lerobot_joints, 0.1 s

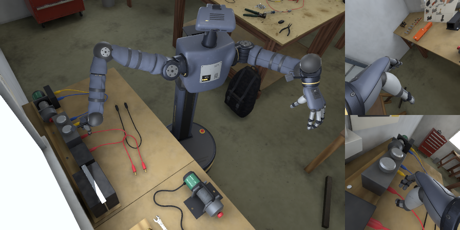R joints 26 119 -78 100 -94 70 -25, 104 -705 108, 3 -10 -99, -96 -30 0, 34, tips 15 22 125, 24 71 126, 7 71 125, -10 41 66, -21 39 60. L joints 100 32 -55 88 65 -107 45, 586 170 461, 0 0 -100, -100 0 0, 96, tips 15 12 123, 21 -106 124, 4 -106 125, -13 -107 122, -28 -104 102. Torso joints 754. Base. Camera 962 -593 1248, -56 26 -79, 36 93 5
{"right_j1.pos": 26.5, "right_j2.pos": 118.8, "right_j3.pos": -78.0, "right_j4.pos": 100.0, "right_j5.pos": -94.0, "right_j6.pos": 70.2, "right_j7.pos": -24.6, "right_grip.pos": 36, "right_thumb_x.pos": 15.2, "right_thumb_y.pos": 21.8, "right_thumb_z.pos": 124.6, "right_index_x.pos": 24.3, "right_index_y.pos": 71.3, "right_index_z.pos": 125.7, "right_middle_x.pos": 6.6, "right_middle_y.pos": 71.2, "right_middle_z.pos": 125.3, "right_ring_x.pos": -9.9, "right_ring_y.pos": 40.6, "right_ring_z.pos": 66.5, "right_little_x.pos": -20.9, "right_little_y.pos": 38.7, "right_little_z.pos": 60.0, "left_j1.pos": 99.5, "left_j2.pos": 31.6, "left_j3.pos": -54.8, "left_j4.pos": 87.8, "left_j5.pos": 64.9, "left_j6.pos": -107.4, "left_j7.pos": 45.1, "left_grip.pos": 100, "left_thumb_x.pos": 15.0, "left_thumb_y.pos": 12.0, "left_thumb_z.pos": 123.1, "left_index_x.pos": 21.1, "left_index_y.pos": -105.6, "left_index_z.pos": 124.2, "left_middle_x.pos": 4.0, "left_middle_y.pos": -106.2, "left_middle_z.pos": 125.3, "left_ring_x.pos": -12.6, "left_ring_y.pos": -106.9, "left_ring_z.pos": 121.5, "left_little_x.pos": -28.2, "left_little_y.pos": -104.4, "left_little_z.pos": 102.2, "t1.pos": 754.1, "forward.pos": 0.0, "left.pos": 0.0, "turn_left.pos": 0.0}

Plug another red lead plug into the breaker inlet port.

{"right_j1.pos": 25.5, "right_j2.pos": 119.6, "right_j3.pos": -75.0, "right_j4.pos": 106.2, "right_j5.pos": -98.5, "right_j6.pos": 70.4, "right_j7.pos": -24.0, "right_grip.pos": 36, "right_thumb_x.pos": 15.1, "right_thumb_y.pos": 21.2, "right_thumb_z.pos": 124.6, "right_index_x.pos": 24.4, "right_index_y.pos": 71.8, "right_index_z.pos": 125.7, "right_middle_x.pos": 6.5, "right_middle_y.pos": 71.2, "right_middle_z.pos": 125.3, "right_ring_x.pos": -9.9, "right_ring_y.pos": 40.6, "right_ring_z.pos": 65.9, "right_little_x.pos": -21.2, "right_little_y.pos": 39.1, "right_little_z.pos": 59.6, "left_j1.pos": 99.5, "left_j2.pos": 31.6, "left_j3.pos": -54.8, "left_j4.pos": 87.8, "left_j5.pos": 64.9, "left_j6.pos": -107.4, "left_j7.pos": 45.1, "left_grip.pos": 100, "left_thumb_x.pos": 15.0, "left_thumb_y.pos": 12.0, "left_thumb_z.pos": 123.1, "left_index_x.pos": 21.1, "left_index_y.pos": -105.6, "left_index_z.pos": 124.2, "left_middle_x.pos": 4.0, "left_middle_y.pos": -106.2, "left_middle_z.pos": 125.3, "left_ring_x.pos": -12.6, "left_ring_y.pos": -106.9, "left_ring_z.pos": 121.5, "left_little_x.pos": -28.2, "left_little_y.pos": -104.4, "left_little_z.pos": 102.2, "t1.pos": 754.1, "forward.pos": 0.0, "left.pos": 0.0, "turn_left.pos": 0.0}
